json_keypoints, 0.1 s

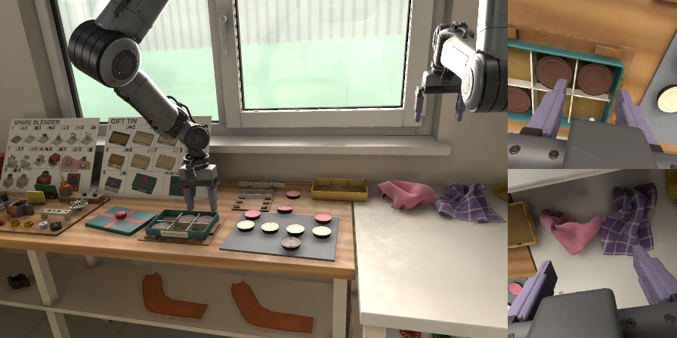R 361 -262 274, 17 0 -98, 0 -100 0, 94. L 147 383 63, 0 0 -100, 0 -100 0, 60. Base. Camera -700 4 488, 91 24 -33, 23 -97 -6
{"right": {"points": [340.4, -261.6, 392.1, 361.2, -204.9, 273.8, 361.5, -318.9, 274.1]}, "left": {"points": [147.4, 382.6, 183.4, 147.3, 342.8, 63.4, 147.1, 422.6, 63.5]}, "base": [0.0, 0.0, 0.000]}

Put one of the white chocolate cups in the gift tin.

{"right": {"points": [340.4, -262.0, 392.2, 361.1, -205.3, 273.8, 361.5, -319.3, 274.2]}, "left": {"points": [142.3, 323.1, 185.4, 142.2, 283.3, 65.4, 141.9, 363.2, 65.5]}, "base": [-0.1, 0.1, 0.000]}
